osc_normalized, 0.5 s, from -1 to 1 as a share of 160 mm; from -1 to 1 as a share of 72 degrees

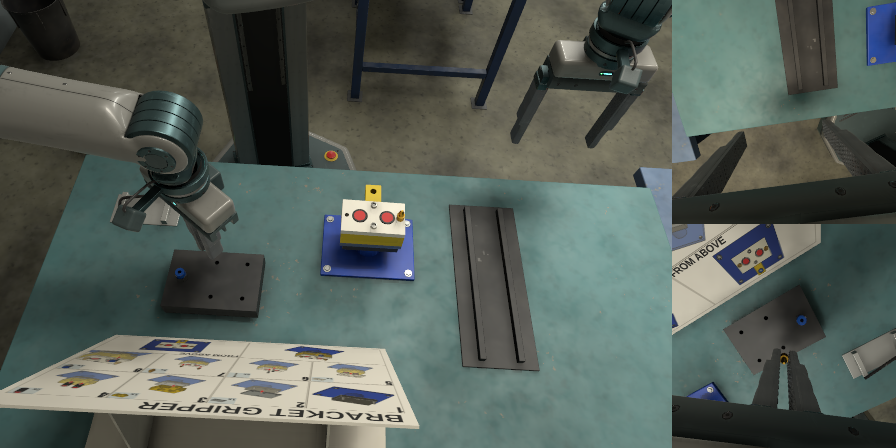R 556 -206 89, 0 0 -100, -85 -53 0, 11. L 555 366 165, 0 0 -100, -34 -94 0, 112. Base. Camera 946 -146 756, -48 18 -86, 29 95 3

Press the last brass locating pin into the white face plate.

[0.023, 0.251, 0.088, 0.000, 0.002, 0.120, 1.00, 0.000, 0.000, 0.000, 0.000, 0.000, 0.000, -0.75, 0.000, 0.000, 0.000]
